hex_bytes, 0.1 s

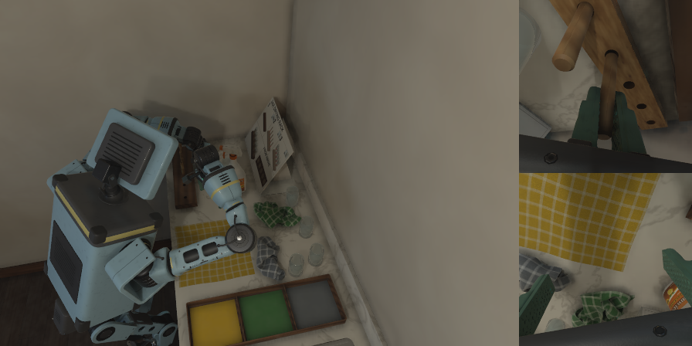R -176 1129 986, 0 100 0, -66 0 75, 110. L -259 1309 1411, 16 91 39, -93 0 38, 13. Base. Camera 1396, 1 71 70, 100 -1 0

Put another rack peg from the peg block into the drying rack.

800800800800800800000814815766800800800FDD800800800
